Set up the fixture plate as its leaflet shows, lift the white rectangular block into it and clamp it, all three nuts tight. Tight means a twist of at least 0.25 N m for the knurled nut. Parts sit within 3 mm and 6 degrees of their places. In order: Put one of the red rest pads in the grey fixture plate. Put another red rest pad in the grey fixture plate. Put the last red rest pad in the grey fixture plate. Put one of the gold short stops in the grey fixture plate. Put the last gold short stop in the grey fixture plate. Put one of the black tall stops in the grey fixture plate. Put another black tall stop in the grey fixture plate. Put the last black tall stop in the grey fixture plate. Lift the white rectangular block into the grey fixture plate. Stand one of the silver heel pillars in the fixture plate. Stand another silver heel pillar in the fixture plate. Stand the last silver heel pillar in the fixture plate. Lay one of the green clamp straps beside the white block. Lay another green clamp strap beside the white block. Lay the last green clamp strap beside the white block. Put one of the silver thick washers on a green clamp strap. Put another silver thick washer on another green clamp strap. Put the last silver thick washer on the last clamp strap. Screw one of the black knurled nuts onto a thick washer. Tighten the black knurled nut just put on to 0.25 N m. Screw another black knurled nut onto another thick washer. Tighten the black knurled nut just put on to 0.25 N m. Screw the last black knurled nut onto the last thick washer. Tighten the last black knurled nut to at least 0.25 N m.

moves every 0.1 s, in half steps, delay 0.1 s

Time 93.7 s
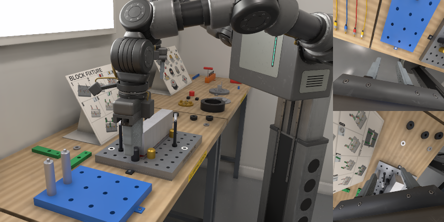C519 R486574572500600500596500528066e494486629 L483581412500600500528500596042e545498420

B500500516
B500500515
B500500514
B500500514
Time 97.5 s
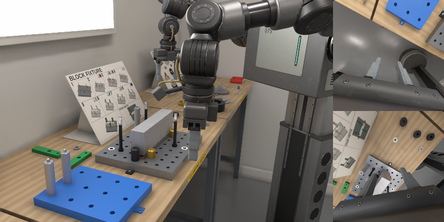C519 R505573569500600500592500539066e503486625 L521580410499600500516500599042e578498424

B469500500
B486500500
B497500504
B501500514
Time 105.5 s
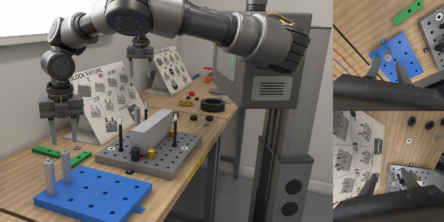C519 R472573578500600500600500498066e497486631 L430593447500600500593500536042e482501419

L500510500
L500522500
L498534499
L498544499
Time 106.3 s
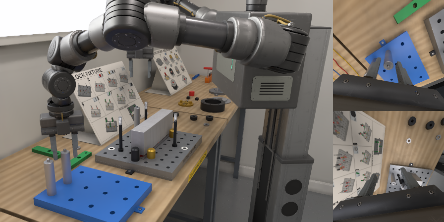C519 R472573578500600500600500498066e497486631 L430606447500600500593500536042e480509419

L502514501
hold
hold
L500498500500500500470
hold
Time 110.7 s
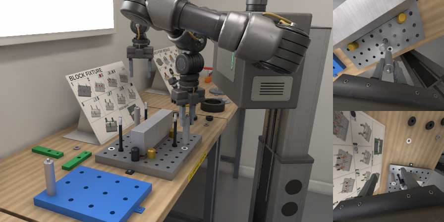C519 R472573578500600500600500498066e497486631 L520600504500600500589500546025e484499466

hold
L500498500
L497504510
L497510518
L498518514
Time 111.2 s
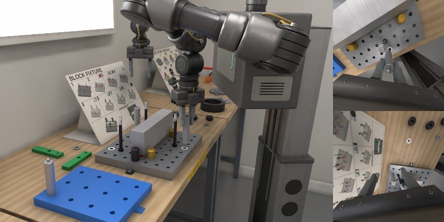C519 R472573578500600500600500498066e497486631 L520600505500600500589500546025e484500467

L500524506
L502524501
L501520498
L500510500
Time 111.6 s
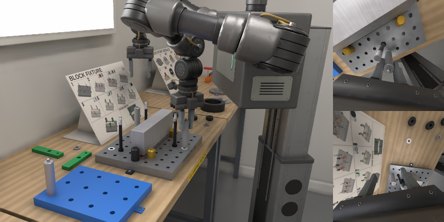C519 R472574578500600500600500498066e497486631 L520605507500600500589500546025e484504469

L500502500
hold
hold
L500502500500500500515
L500502500500500500511
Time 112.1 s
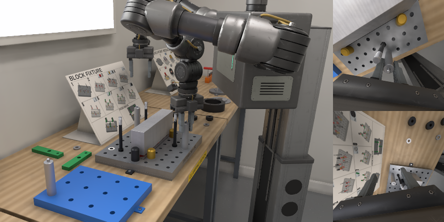C519 R472573578500600500600500498066e497486631 L520607507500600500589500546025e483506469

hold
hold
L500492500
L500478500
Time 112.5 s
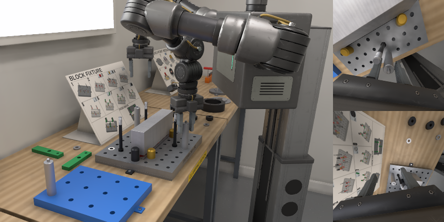C519 R472574578500600500600500498066e497486631 L519607507500600500589500546036e483506470

L501456498
L499430498
L479426484500498500500
L448442463500496500500
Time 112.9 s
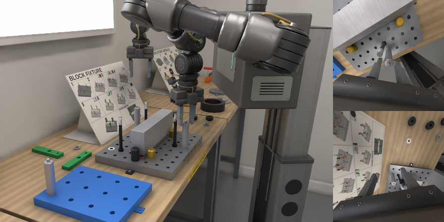C519 R472574578500600500600500498066e497486631 L519598507500600501589500546036e485498467

L418464443500496500506
L398484430500494500500e491486386
L393498426500492500500e494498389
L393500426500494500500e498504396
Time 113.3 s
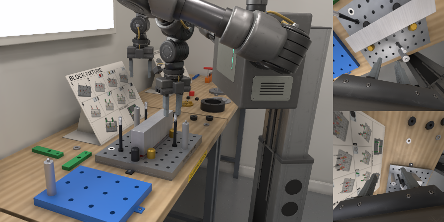C519 R472573578500600500600500498066e498486631 L504589496500600501587500549042e483491446

L395500429500494500500e504506408
L395500429500492500500
L393500426499492502500
L392500424499494502500
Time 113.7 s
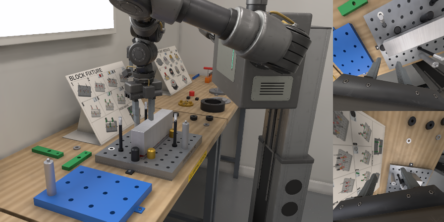C519 R472573578500600500600500498066e497486631 L481589481501600501585499553042e483492425

L393500426499494502500
L393500428499492502500
L393500428499494502500
L393500428499494502500e498506501
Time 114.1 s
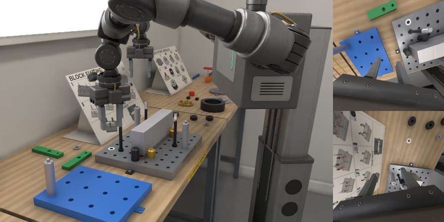C519 R472573578500600500600500498066e497486631 L457589465500600501582499557042e485494415

L400502432498494499500
L407504438499494502500
L429512455499494502500
L462522478
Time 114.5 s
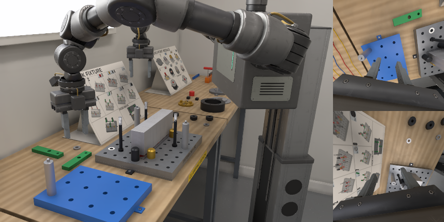C519 R472573578500600500600500498066e497486631 L435590450501600501579499561042e484497417

L487522495
L498512499
hold
hold
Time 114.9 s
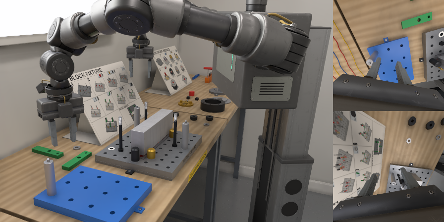C519 R472573578500600500600500498066e497486631 L430593446500600501578499562042e482501419

hold
L503500513
L507500529
L515500554
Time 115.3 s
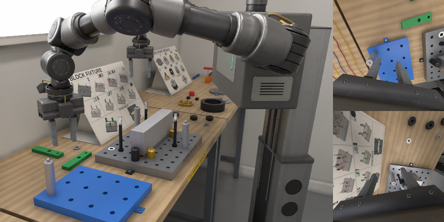C519 R472573578500600500600500498066e497486631 L431593447500600501578500562042e482501419

L521500576
L525500587500498500500
L523500585
L519500563
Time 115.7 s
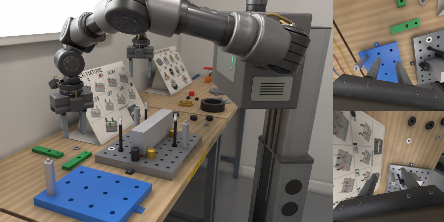C519 R472573578500600500600500498066e497486631 L434593462500600500578500563042e481501426

L511500538
L506500516
hold
hold
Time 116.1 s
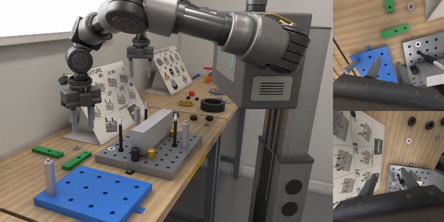C519 R472573578500600500600500498066e497486631 L437594472500600500578500563042e480501432

hold
L495498486500498500500
L489498470
L480500441500496500500
